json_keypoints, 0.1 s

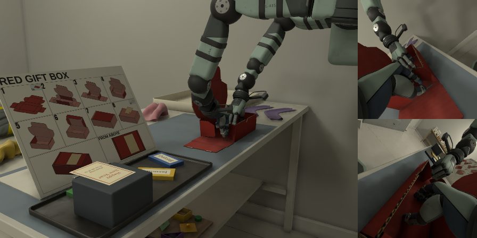R 449 -39 794, 0 0 -100, 3 100 0, 46, tips 14 7 104, 18 64 105, 4 66 104, -11 68 102. L 433 89 805, -14 -18 -97, -13 98 -16, 0, tips 13 -30 104, 13 -48 106, 6 -37 62, -8 -33 56. Base. Camera -48 1101 1123, 54 -81 -23, -83 -56 1
{"right": {"points": [448.5, -39.8, 914.4, 447.8, -72.1, 794.2, 449.9, -6.6, 794.5], "thumb": [13.5, 6.8, 104.3], "index": [18.1, 64.3, 104.8], "middle": [3.7, 65.6, 104.5], "ring": [-10.9, 67.6, 102.3]}, "left": {"points": [450.4, 110.7, 922.3, 432.1, 99.2, 803.8, 434.7, 79.3, 807.1], "thumb": [12.6, -29.7, 104.5], "index": [13.3, -48.4, 105.6], "middle": [5.9, -36.8, 62.1], "ring": [-8.5, -33.4, 55.7]}, "base": [0.0, 0.0, 0.000]}

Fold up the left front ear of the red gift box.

{"right": {"points": [446.4, -43.8, 896.9, 445.4, -69.5, 777.0, 447.0, -18.9, 776.9], "thumb": [13.4, 17.5, 104.2], "index": [17.6, 63.7, 104.8], "middle": [3.7, 65.8, 104.5], "ring": [-10.8, 67.8, 102.3]}, "left": {"points": [452.3, 94.3, 919.6, 424.7, 85.6, 802.6, 427.6, 65.1, 805.3], "thumb": [12.9, -29.4, 104.5], "index": [13.7, -48.9, 105.3], "middle": [4.8, -36.8, 62.1], "ring": [-8.4, -33.6, 56.0]}, "base": [-0.1, 0.0, 0.000]}
